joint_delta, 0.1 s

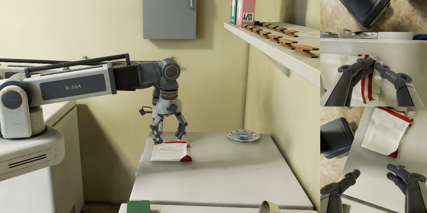R joints 32 97 61 5 -96 -13, 471 -404 126, 6 7 -100, 95 -31 3, 60, tips 0 -39 145, 12 38 146, -12 38 147. L joints -32 86 248 9 -89 -105, 585 -213 25, -12 -11 -99, 72 68 -16, 2, tips 0 11 145, 12 -8 146, -12 -9 146. Torso joints 652. Camera -296 -1256 575, 62 73 -28, 76 -65 -1

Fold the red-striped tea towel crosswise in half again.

R500500500500500500501t500500500i500501500m500501500 L502511500500489500519t500513501i500486501m500487501
